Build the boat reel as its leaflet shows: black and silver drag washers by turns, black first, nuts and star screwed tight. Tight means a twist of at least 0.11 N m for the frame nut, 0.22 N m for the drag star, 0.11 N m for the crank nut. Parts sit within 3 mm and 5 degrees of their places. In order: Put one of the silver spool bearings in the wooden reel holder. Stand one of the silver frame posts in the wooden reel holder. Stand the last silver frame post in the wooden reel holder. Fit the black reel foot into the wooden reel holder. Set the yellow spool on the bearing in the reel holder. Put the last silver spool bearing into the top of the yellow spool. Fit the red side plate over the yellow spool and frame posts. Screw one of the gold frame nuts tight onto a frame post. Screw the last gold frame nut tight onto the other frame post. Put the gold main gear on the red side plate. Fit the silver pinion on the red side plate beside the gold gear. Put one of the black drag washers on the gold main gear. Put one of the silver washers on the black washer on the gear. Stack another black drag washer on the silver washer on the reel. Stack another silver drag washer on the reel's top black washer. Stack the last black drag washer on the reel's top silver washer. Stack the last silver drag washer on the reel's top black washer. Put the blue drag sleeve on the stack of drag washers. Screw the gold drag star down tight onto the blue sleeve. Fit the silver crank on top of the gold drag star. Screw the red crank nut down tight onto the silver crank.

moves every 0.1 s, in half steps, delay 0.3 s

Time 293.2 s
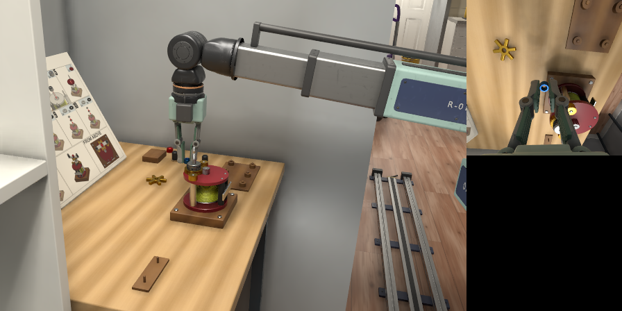C522 R481593488500600500600500492014e506537482

R516468442
R510504463500494500500
R505518485
R501512494
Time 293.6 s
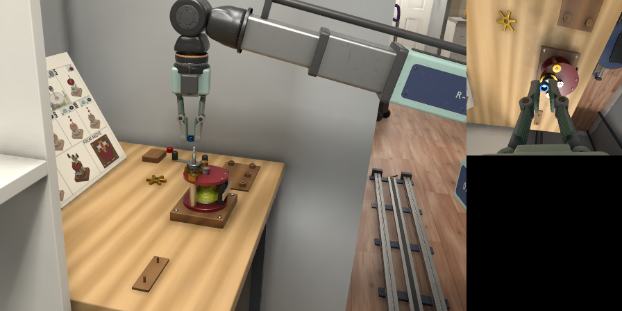C522 R484579477500600500600500499014e508527473

hold
hold
hold
R500500500498500500500
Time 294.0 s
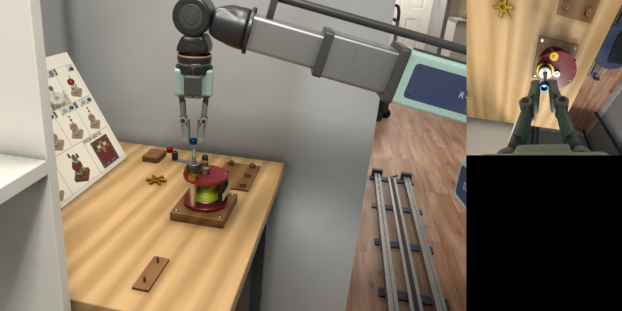C522 R485579472500600500600500502014e509528469

R502500502496500499500
R502502502494500499500
R502506502
R502510500
R502512500
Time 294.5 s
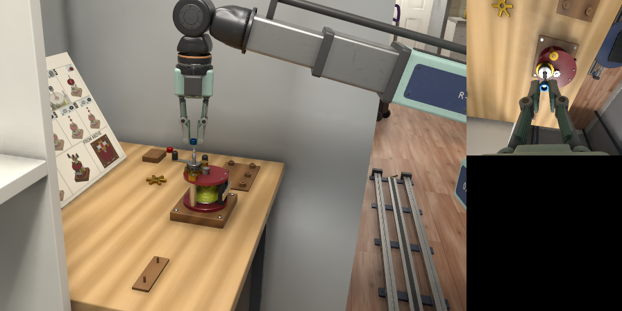C522 R485580472500600498600500502014e509528470

R502512500
R502514500
R500514500
R500514500
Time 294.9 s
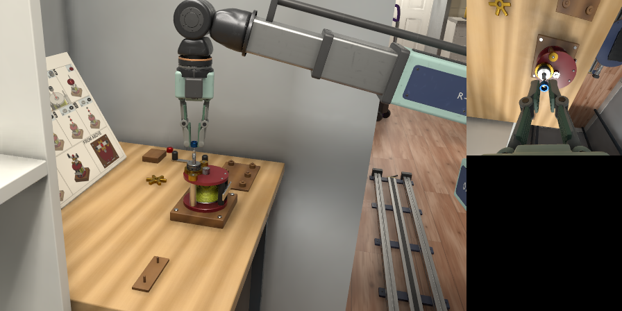C522 R486581472501600497600499502014e509529471

R500514500
R500514500
R500514500
R500512500
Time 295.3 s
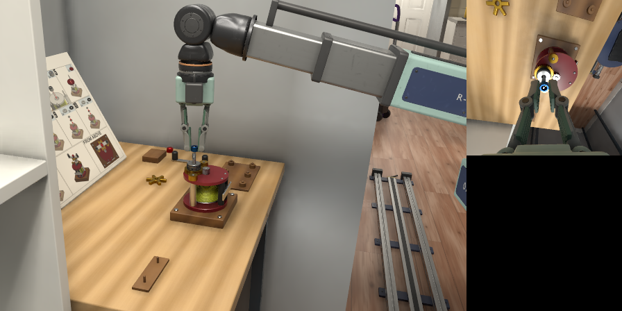C522 R486584472501600497600499502014e510531471

R500512500
R502512500
R500514500
R500514500
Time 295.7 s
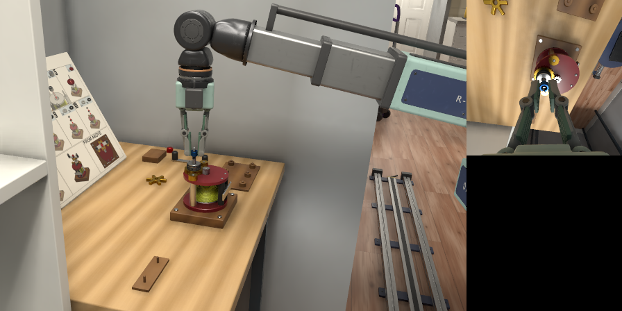C522 R486586472501600497600500502013e510533471

R500512500
R500512500
R500508500
hold
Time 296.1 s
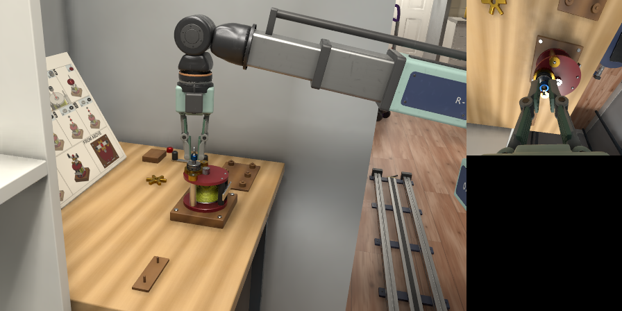C522 R486588472500600497600500502013e510535471

hold
hold
R500500500500500500514
R500500500500500500507
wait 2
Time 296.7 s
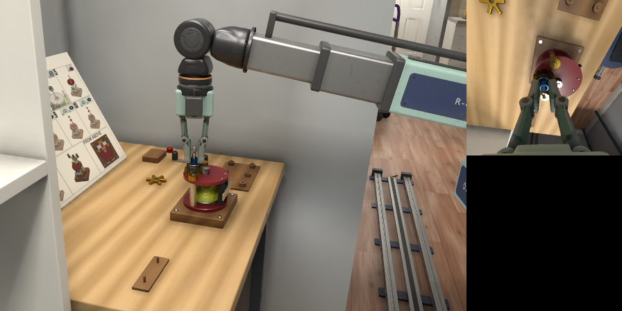C522 R486590472501600497600499502013e510536471

R500488500
R500464500
R495438505500494500540
R487418516500484500500
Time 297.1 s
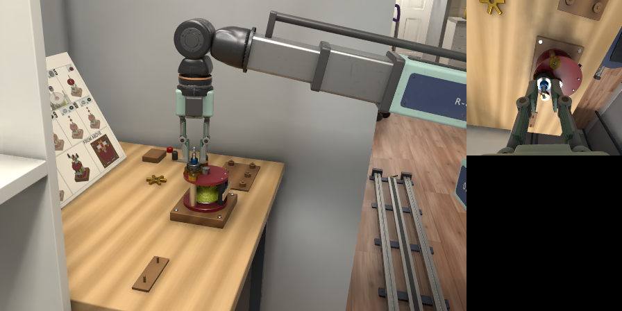C522 R486590472501600497600499502021e510536471

R469436537500468500500
R451486561502450502500
R438542577502434502500
R435580582502428502500
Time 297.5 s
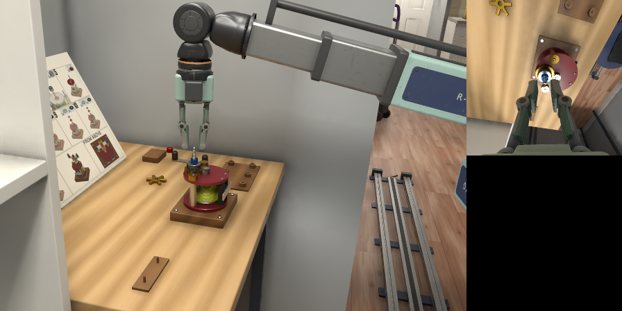C522 R485581473500600497600500506024e509528472

R439596581502426500500
R442602577504428501500
R445602572504432501500
R450598564502438502500
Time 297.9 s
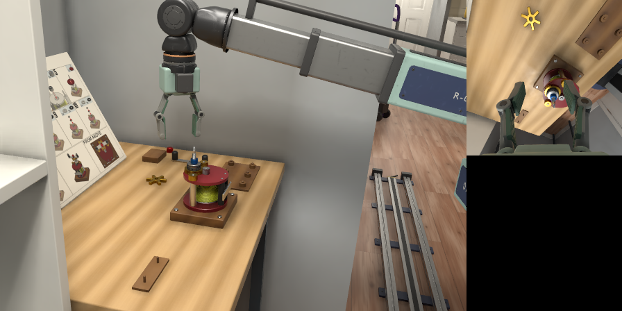C522 R476583485500600498592501540061e499531482

R458586554502450502500
R470568542502464500500
R481544527502478500500
R490522512
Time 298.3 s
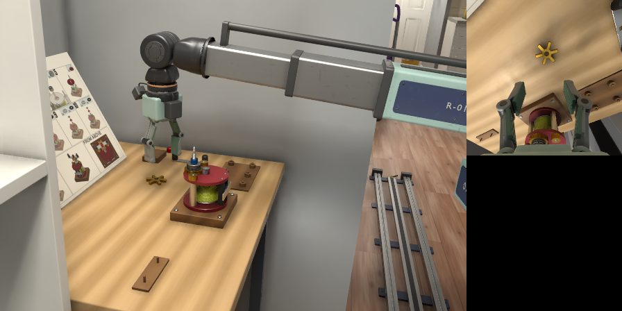C522 R466602499501600499567500574061e489546493

hold
hold
hold
R500502500500476500500
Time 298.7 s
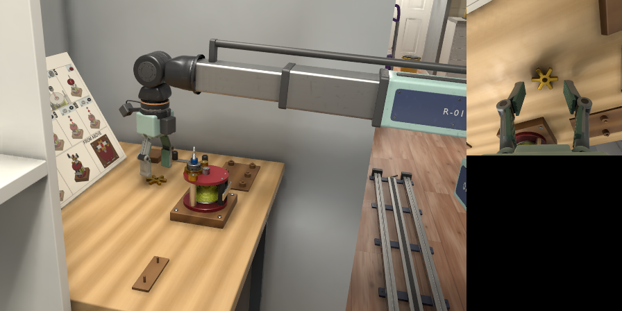C522 R462611505501600500553500584061e485554498

R500506500500452500500
R500508500500428500500
R500510502500414500500
R500508502500406500500
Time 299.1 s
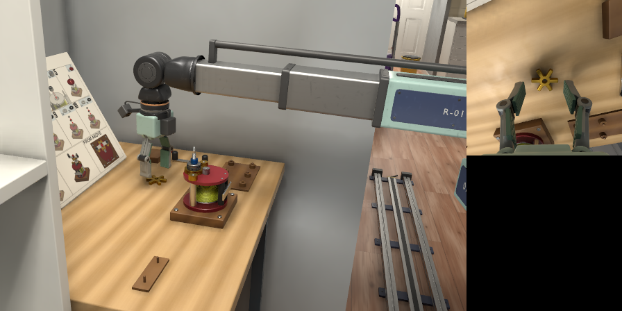C522 R462611505501600500547500588061e485554498

R500510502500406500500
R500508500500412500500
R500510500500424500500
R500514500500448500500
